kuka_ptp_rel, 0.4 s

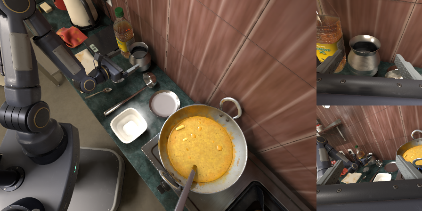R joints -7 -7 -9 123 72 69 84, 348 -61 427, 21 97 -7, 92 -22 -33, 110. L joints 84 29 38 141 4 -77 149, 334 532 151, 59 76 -26, 79 -61 0, 110. Torso joints 530. Camera 520 28 841, -4 39 -92, 100 8 0

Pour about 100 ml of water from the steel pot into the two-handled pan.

L: PTP_REL {A1 0.43, A2 3.23, A3 -1.68, A4 -4.19, A5 -2.87, A6 1.76, A7 -0.36}
